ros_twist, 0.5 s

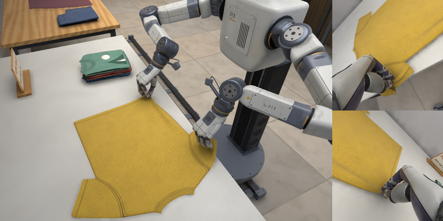R 512 -58 32, 0 0 -100, 100 8 0, 0, tips 14 42 124, 22 49 125, 6 50 126, -12 47 122, -28 49 109. L 423 264 32, -19 -1 -98, -98 -5 20, 0, tips 15 -39 125, 23 -51 126, 3 -48 126, -13 -47 122, -28 -49 109. Base. Camera 794 717 685, -32 -67 -67, -90 43 0

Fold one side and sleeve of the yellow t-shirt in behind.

right_twist: {linear: {x: -0.063, y: -0.030, z: -0.001}, angular: {x: 0.00, y: 0.00, z: -0.01}}
right_gripper: {position: 0.000}
right_thumb: {thumb_x: 0.000, thumb_y: 0.000, thumb_z: 0.000}
right_index: {index_x: 0.000, index_y: 0.000, index_z: 0.000}
right_middle: {middle_x: 0.000, middle_y: 0.000, middle_z: 0.000}
right_ring: {ring_x: 0.000, ring_y: 0.000, ring_z: 0.000}
right_little: {little_x: 0.000, little_y: 0.000, little_z: 0.000}
left_twist: {linear: {x: -0.062, y: -0.030, z: -0.003}, angular: {x: -0.02, y: 0.26, z: 0.02}}
left_gripper: {position: 0.000}
left_thumb: {thumb_x: 0.000, thumb_y: 0.000, thumb_z: 0.000}
left_index: {index_x: 0.000, index_y: 0.000, index_z: 0.000}
left_middle: {middle_x: 0.000, middle_y: 0.000, middle_z: 0.000}
left_ring: {ring_x: 0.000, ring_y: 0.000, ring_z: 0.000}
left_little: {little_x: 0.000, little_y: 0.000, little_z: 0.000}
cmd_vel: {linear: {x: 0.000, y: 0.000}, angular: {z: 0.000}}
